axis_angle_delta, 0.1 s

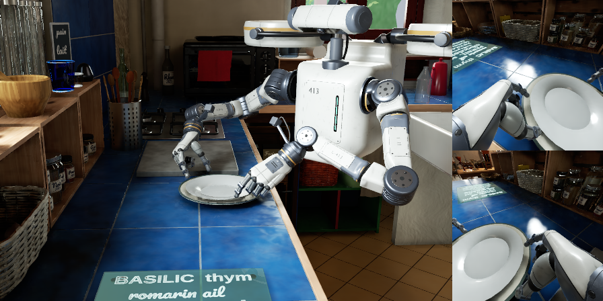R 331 -303 43, 5 58 -82, 99 -14 -4, 57, tips 6 -10 121, 25 88 127, 6 34 76, -9 33 67, -20 34 60. L 352 -74 43, -5 -57 -82, -100 3 3, 41, tips 15 -4 124, 20 -87 126, 6 -35 76, -9 -33 67, -20 -34 60. Camera 1346 714 518, -72 -63 -27, -66 75 1

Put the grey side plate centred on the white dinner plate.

right position: 0.0 -0.7 1.1; gripper: 5.7; thumb: 0.0 0.0 0.0; index: 0.0 0.1 0.0; middle: 0.0 0.1 -0.1; ring: 0.0 0.0 0.0; little: 0.1 0.0 0.0
left position: 0.1 0.8 1.1; gripper: 4.3; thumb: 0.0 0.1 0.0; index: 0.0 0.0 0.0; middle: 0.0 0.0 -0.1; ring: 0.0 0.1 -0.1; little: 0.1 0.0 0.0
